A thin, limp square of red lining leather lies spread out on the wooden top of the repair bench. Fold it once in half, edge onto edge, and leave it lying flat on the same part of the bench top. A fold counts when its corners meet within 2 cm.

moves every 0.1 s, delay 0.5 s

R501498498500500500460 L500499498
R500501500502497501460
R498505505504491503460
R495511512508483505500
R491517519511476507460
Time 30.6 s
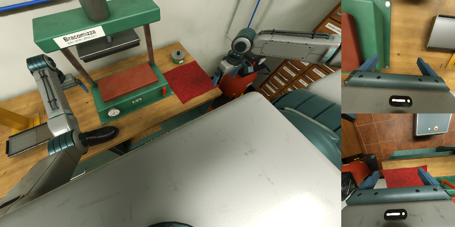C563 R569636371500600500411500454110e641558319 L369653359500600500411500453110e410619281

R488521523514471507462
R487523525516469506500 L500498499
R486523524518468504500
R486523523519468503500
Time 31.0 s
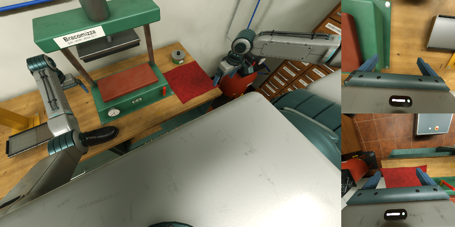C563 R569637372498600502414499448089e641558319 L369653359500600500411500453110e410619281

R485522522520468501500
R484522521521469499500
R483522520522470497500
R482522518522470495500
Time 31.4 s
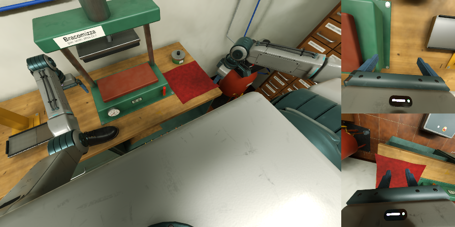C563 R565645380487598516436504423040e640574314 L369653359500600500411500453110e410619281

R482522516522471493500
R480521515522471491500
R479521513522472489500
R477521512522473488500
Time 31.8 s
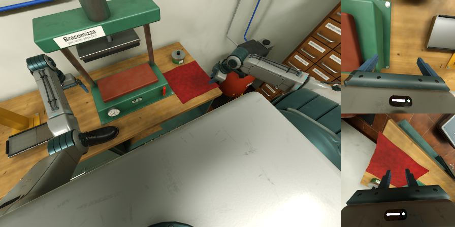C563 R560653388477592531469523408040e637591308 L369653359500600500411500453110e410619281

R479519509520476488500
R482514506517481489500
R488509503511488492500
R493503501506494496500
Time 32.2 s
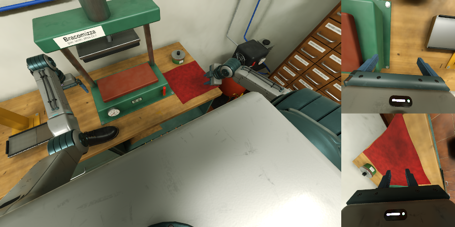C563 R553662395471585544505548412040e629609302 L369653359500600500411500453110e410619281

hold
hold
hold
hold
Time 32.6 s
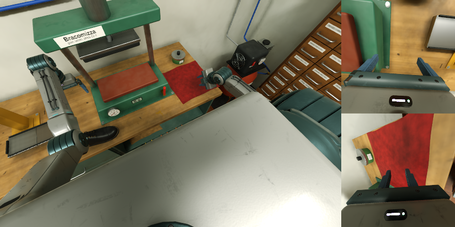C563 R547668398468578554534563430040e619623296 L369653359500600500411500453110e410619281

hold
R500498498
R500497497
hold
hold
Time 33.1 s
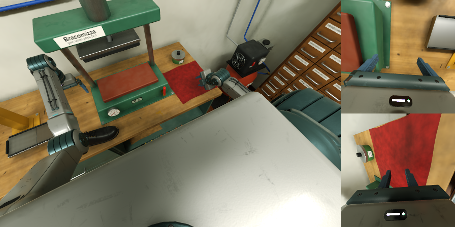C563 R545669399468577556538564433040e616625294 L370653359500600500411500453110e410619281

hold
R498508499
R496518499
R494526499
R494527499
R496524499
R498519498
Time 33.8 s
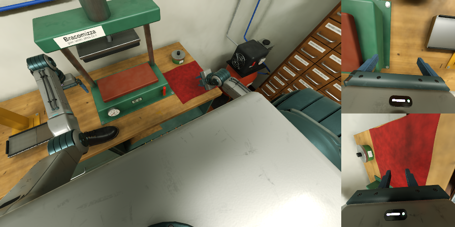C563 R546669398468577556538564433040e617625294 L369653359500600500411500453110e410619281

R502511494
R506505488
R511503479500500500500
R516503472
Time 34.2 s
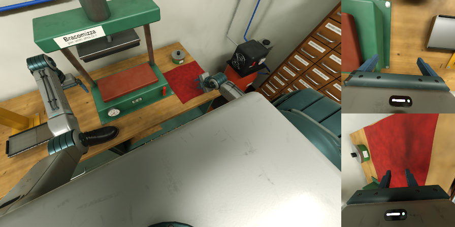C563 R544676398468577556538564433040e611630292 L369653359500600500411500453110e410619281

R519503468
R519503468
R517503472
R513503478
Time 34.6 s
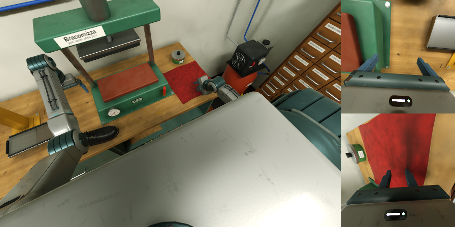C563 R544681398468576556538565434039e610632290 L370653359500600500411500453110e411619281

R508503486
hold
hold
hold
